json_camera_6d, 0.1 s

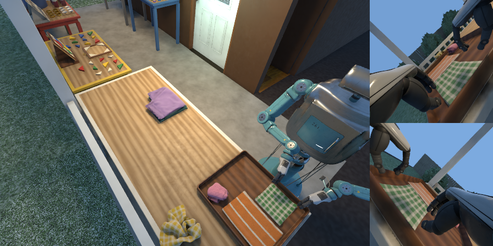R 550 346 1162, -28 83 49, -54 29 -79, 24, tips 15 27 124, 21 66 126, 4 67 125. L 657 459 1075, -41 68 60, 84 2 55, 24, tips 15 -27 124, 21 -66 125, 4 -66 125. Base. Camera 1970, 4 -64 -77
{"right": {"position": [0.550, 0.346, 1.162], "rotation": [0.797, 0.483, -0.363, -0.536, 0.287, -0.794], "gripper": 0.024, "thumb": [0.015, 0.027, 0.124], "index": [0.021, 0.066, 0.126], "middle": [0.004, 0.067, 0.125]}, "left": {"position": [0.657, 0.459, 1.075], "rotation": [-0.361, -0.729, 0.582, 0.837, 0.022, 0.547], "gripper": 0.024, "thumb": [0.015, -0.027, 0.124], "index": [0.021, -0.066, 0.125], "middle": [0.004, -0.066, 0.125]}, "base": [0.000, 0.000, 0.000]}

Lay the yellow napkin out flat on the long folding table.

{"right": {"position": [0.554, 0.329, 1.159], "rotation": [0.797, 0.483, -0.363, -0.536, 0.288, -0.794], "gripper": 0.024, "thumb": [0.016, 0.027, 0.125], "index": [0.021, 0.066, 0.126], "middle": [0.004, 0.066, 0.125]}, "left": {"position": [0.668, 0.449, 1.065], "rotation": [-0.361, -0.729, 0.582, 0.837, 0.021, 0.547], "gripper": 0.024, "thumb": [0.015, -0.027, 0.124], "index": [0.021, -0.066, 0.125], "middle": [0.004, -0.066, 0.125]}, "base": [0.000, 0.000, 0.000]}
